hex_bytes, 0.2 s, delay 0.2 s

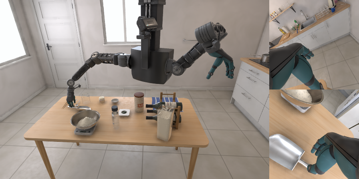R -631 808 1349, -2 95 30, -7 30 -95, 36, tips 15 22 125, 23 73 126, 6 73 125, -10 40 66. L 403 280 701, -4 100 -5, -99 -4 -14, 96, tips 15 12 123, 21 -106 124, 4 -106 125, -13 -107 122. Base. Camera 889, -1 44 90, 100 2 0

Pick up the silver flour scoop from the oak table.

8018068B98008008009F0800800800800800800800800800800800800800800800800800800000800800800800800800800800800800800800800800800
